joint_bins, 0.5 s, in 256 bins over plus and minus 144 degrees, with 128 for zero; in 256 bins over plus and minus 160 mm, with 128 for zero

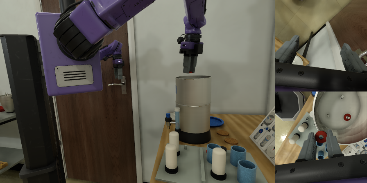R joints 127 29 55 90 104 86 -80, 528 -114 357, -3 13 -99, 98 18 -1, 26. L joints 149 110 46 136 -35 -145 90, 325 385 313, 0 0 -100, 0 100 0, 94. Torso joints 845. Base. Camera 47 -699 398, 35 92 -17, 93 -37 -6

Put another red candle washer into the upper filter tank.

120 115 129 111 129 128 135 68 128 128 128 128 128 128 128 255 128 128 128 128
